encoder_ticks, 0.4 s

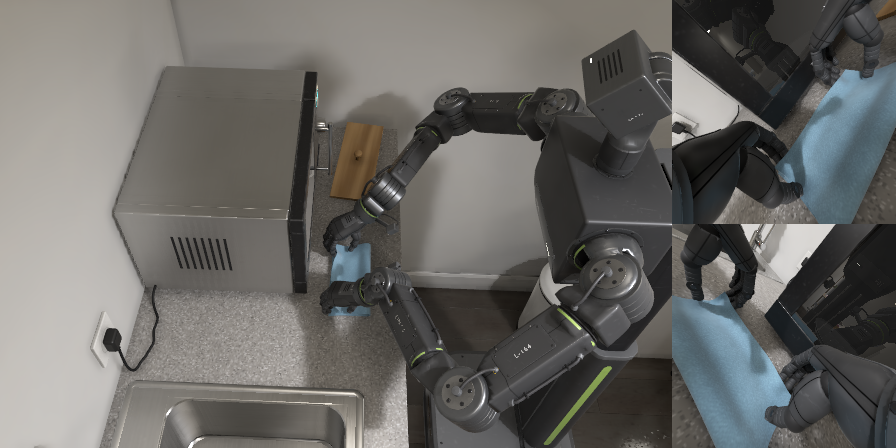R joints 48 44 -74 104 27 -53 50, 528 -126 929, 6 2 -100, 94 34 7, 31, tips 13 17 104, 18 62 106, 3 60 105, -10 62 102, -24 62 92. L joints 55 31 -84 100 23 -59 62, 526 36 930, 7 -2 -100, -94 34 -7, 31, tips 12 -17 105, 18 -61 105, 4 -61 105, -11 -59 102, -23 -64 92. Torso joints 845. Camera 523 769 2133, 2 -63 -78, -100 -4 1
2592,2552,1206,3236,2359,1448,2617,31,13,17,104,18,62,106,3,60,105,-10,62,102,-24,62,92,2676,2405,1093,3191,2307,1375,2748,31,12,-17,105,18,-61,105,4,-61,105,-11,-59,102,-23,-64,92,845

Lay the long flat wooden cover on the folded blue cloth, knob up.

2596,2553,1207,3238,2365,1445,2615,33,13,17,105,18,62,105,3,61,105,-10,62,102,-23,64,92,2680,2406,1095,3196,2312,1370,2747,32,12,-16,104,18,-62,105,4,-61,105,-10,-61,102,-23,-64,92,845
